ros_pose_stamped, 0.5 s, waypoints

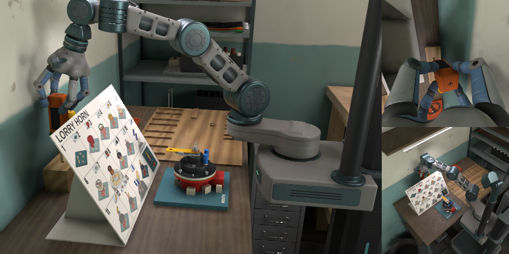R 736 176 249, 34 6 -94, 66 -72 20, 49, tips 0 -33 156, 35 0 157, 0 35 157, -35 0 157. Base. Camera 260 1147 582, 11 -93 -36, -99 -12 2
pose: {position: {x: 0.7359, y: 0.1759, z: 0.2489}, orientation: {x: 0.912, y: 0.370, z: 0.171, w: 0.038}}
gripper: {position: 0.0490}
thumb: {thumb_x: 0.0000, thumb_y: -0.0333, thumb_z: 0.1562}
index: {index_x: 0.0346, index_y: 0.0000, index_z: 0.1570}
middle: {middle_x: 0.0000, middle_y: 0.0348, middle_z: 0.1572}
ring: {ring_x: -0.0348, ring_y: 0.0000, ring_z: 0.1570}
base: {forward: 0.0000, left: 0.0000, turn_left: 0.000}

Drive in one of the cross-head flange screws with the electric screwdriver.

pose: {position: {x: 0.7198, y: 0.1595, z: 0.2902}, orientation: {x: 0.916, y: 0.368, z: 0.156, w: 0.035}}
gripper: {position: 0.0342}
thumb: {thumb_x: 0.0000, thumb_y: -0.0024, thumb_z: 0.1402}
index: {index_x: -0.0114, index_y: 0.0000, index_z: 0.1281}
middle: {middle_x: 0.0000, middle_y: -0.0123, middle_z: 0.1275}
ring: {ring_x: 0.0123, ring_y: 0.0000, ring_z: 0.1274}
base: {forward: 0.0001, left: 0.0000, turn_left: 0.000}
